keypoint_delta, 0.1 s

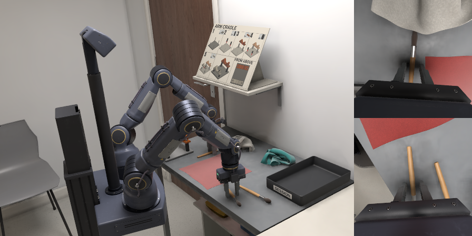R 137 900 1423, 0 100 0, 97 0 26, 33. L 89 901 1843, 0 100 0, 47 0 -88, 34. Base. Camera 913, -4 35 93, 99 11 0

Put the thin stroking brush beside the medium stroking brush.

R500500500505500501496500499 L499500500499499503503500495
